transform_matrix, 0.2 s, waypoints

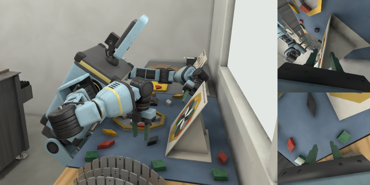R 365 -368 957, 0 0 -100, 94 -34 0, 41. L 548 -48 991, -28 -82 -50, 87 0 -50, 40. Base. Camera 534 -1294 1464, -18 93 -32, 98 19 1
right matrix: 0.344 0.939 -0.001 0.365 0.939 -0.344 -0.001 -0.368 -0.001 -0.001 -1.000 0.957; gripper: 0.041
left matrix: -0.405 0.869 -0.285 0.548 0.575 0.000 -0.818 -0.048 -0.711 -0.495 -0.499 0.991; gripper: 0.040
base: 0.000 0.000 0.000

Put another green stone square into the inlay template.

right matrix: 0.344 0.939 -0.001 0.365 0.939 -0.344 -0.001 -0.367 -0.001 0.000 -1.000 0.957
left matrix: -0.399 0.868 -0.294 0.547 0.584 -0.006 -0.811 -0.052 -0.706 -0.496 -0.505 0.991
base: 0.000 0.000 0.001
